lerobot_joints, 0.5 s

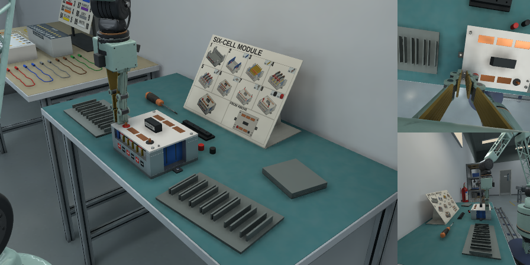R joints 54 22 116 0 43 34, 403 -507 115, 0 1 -100, -100 -3 0, 12. Torso joints 10. Camera -680 2 668, 71 -53 -46, -60 -80 0
{"j1.pos": 53.7, "j2.pos": 22.1, "j3.pos": 116.0, "j4.pos": 0.2, "j5.pos": 42.6, "j6.pos": 34.3, "grip.pos": 7, "t1.pos": 9.7}

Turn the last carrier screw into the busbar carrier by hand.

{"j1.pos": 52.5, "j2.pos": 20.4, "j3.pos": 119.2, "j4.pos": 0.1, "j5.pos": 40.5, "j6.pos": 35.5, "grip.pos": 6, "t1.pos": 9.7}
